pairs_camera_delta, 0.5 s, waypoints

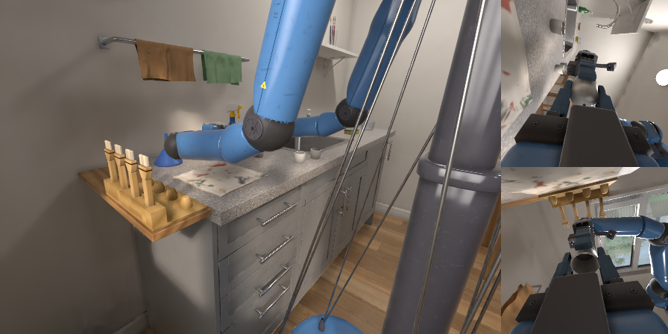R -51 -109 823, -67 22 -71, 74 21 -64, 48. L -54 -108 816, 67 -22 71, 1 -95 -30, 46. Base. Camera 1199, 1 -95 -31

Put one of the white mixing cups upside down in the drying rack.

R: position x=+0 y=-1 z=+0 rotation rx=+0.0 ry=-0.5 rz=-0.2 grip=+22 | L: position x=+0 y=+0 z=+0 rotation rx=+0.0 ry=-0.1 rz=+0.0 grip=-5 | base forward=+0 left=+0 turn_left=+0.0
